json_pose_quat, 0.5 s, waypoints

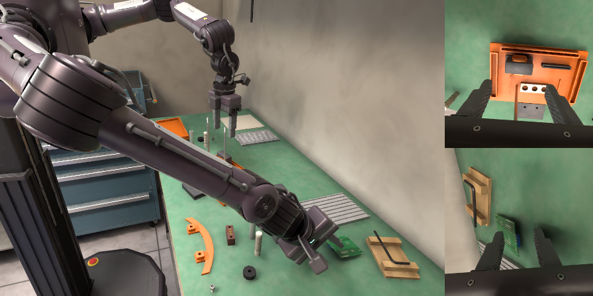R 678 -407 852, 70 10 -70, -70 -10 -71, 40. L 514 5 978, 0 0 -100, 43 -90 0, 72. Base. Camera 373 -787 1329, 15 87 -46, 99 -17 0
{"right": {"position": [0.678, -0.407, 0.852], "rotation": [0.291, -0.698, 0.604, -0.251], "gripper": 0.040}, "left": {"position": [0.514, 0.005, 0.978], "rotation": [0.001, 0.975, 0.222, -0.002], "gripper": 0.072}, "base": [0.000, 0.000, 0.000]}

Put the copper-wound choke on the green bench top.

{"right": {"position": [0.622, -0.416, 0.913], "rotation": [0.155, -0.740, 0.640, -0.135]}, "left": {"position": [0.514, 0.005, 0.919]}}
